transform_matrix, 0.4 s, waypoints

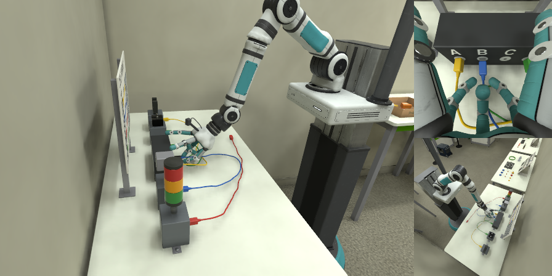R 687 75 51, 71 0 -71, -57 -59 -57, 95, tips 0 -125 122, 111 -36 130, 12 16 146, 12 -17 93, -20 -7 147. Base. Camera 838 958 597, -23 -86 -46, -97 24 5
matrix: 0.420 -0.571 0.706 0.687 -0.808 -0.589 0.004 0.075 0.414 -0.572 -0.709 0.051; gripper: 0.095; thumb: 0.000 -0.125 0.122; index: 0.111 -0.036 0.130; middle: 0.012 0.016 0.146; ring: 0.012 -0.017 0.093; little: -0.020 -0.007 0.147
base: 0.000 0.000 0.000

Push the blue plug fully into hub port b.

matrix: 0.418 -0.572 0.706 0.687 -0.808 -0.589 0.001 0.075 0.415 -0.571 -0.708 0.051; gripper: 0.090; index: 0.112 -0.037 0.130; middle: 0.006 0.009 0.146; ring: 0.012 -0.017 0.094; little: -0.011 -0.004 0.147
